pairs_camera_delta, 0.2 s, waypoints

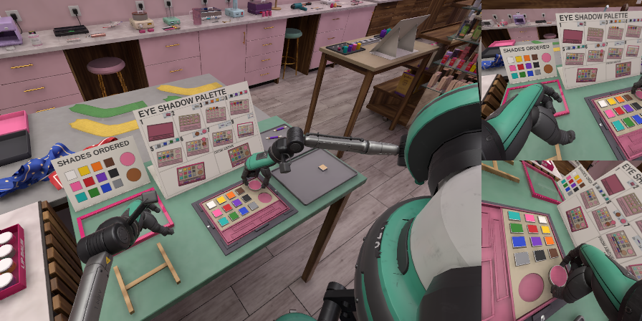R 48 80 867, -3 75 66, -98 -15 13, 27, tips 15 17 124, 15 75 126, 6 44 67, -10 41 59, -21 41 54. L -203 154 654, 43 40 81, 60 53 -59, 45, tips 15 -6 124, 15 -87 126, 6 -44 74, -10 -40 66, -22 -39 59. Base. Camera 658, 3 -75 -66

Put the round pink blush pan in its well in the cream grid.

R: position x=+0 y=+0 z=+0 grip=+1 thumb thumb_x=+0 thumb_y=+0 thumb_z=+0 index index_x=+0 index_y=+2 index_z=+0 middle middle_x=+0 middle_y=+0 middle_z=+0 ring ring_x=+0 ring_y=+0 ring_z=+0 little little_x=+1 little_y=+0 little_z=+0 | L: position x=+0 y=+0 z=+0 thumb thumb_x=+0 thumb_y=+0 thumb_z=+0 index index_x=+0 index_y=+0 index_z=+0 middle middle_x=+0 middle_y=+0 middle_z=+0 ring ring_x=+0 ring_y=+0 ring_z=+0 little little_x=+0 little_y=+0 little_z=+0
